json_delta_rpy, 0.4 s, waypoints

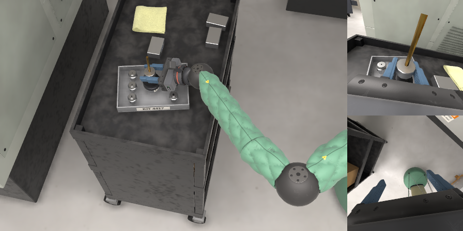R 635 91 975, 0 0 -100, 0 -100 0, 110. L 706 913 793, 71 64 -27, 67 -74 0, 40. Camera -128 1246 2143, 42 -21 -88, -53 -85 -4

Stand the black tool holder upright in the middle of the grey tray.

{"right": {"position": {"x": -0.6, "y": 0.1, "z": 0.0}, "rotation": {"roll": 0.1, "pitch": -0.1, "yaw": 0.0}}, "left": {"position": {"x": -0.4, "y": -0.1, "z": -2.1}, "rotation": {"roll": -0.6, "pitch": 0.4, "yaw": 0.0}, "grip": 0.28}}
